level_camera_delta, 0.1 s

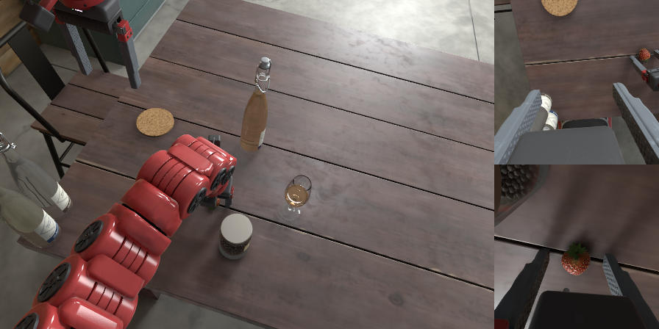R -18 693 337, 2 98 18, -99 0 13, 60. L -197 404 428, 0 100 0, 96 0 -28, 80. Camera 713, 8 84 54, 100 -9 0

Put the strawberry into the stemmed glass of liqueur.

R500499500500500500467 L500500500500500500500
